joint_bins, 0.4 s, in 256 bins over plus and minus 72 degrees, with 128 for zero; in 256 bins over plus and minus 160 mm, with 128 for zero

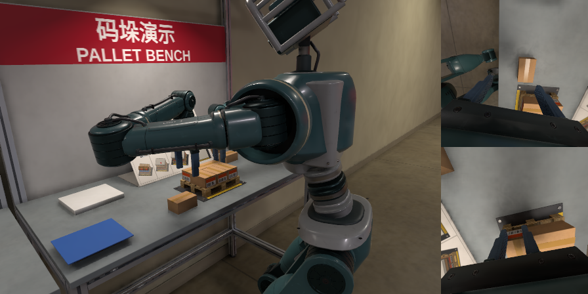R joints 83 52 -91 112 84 -86 -14, 421 -212 72, 0 0 -100, -96 27 0, 30. L joints 84 37 -78 123 90 -100 -28, 352 104 150, 0 0 -100, 91 -40 0, 88. Torso joints 376. Base. Camera -171 790 444, 49 -83 -26, -87 -50 -4

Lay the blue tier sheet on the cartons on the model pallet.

133 129 132 130 133 122 128 70 128 128 128 128 128 128 128 204 128 128 128 128
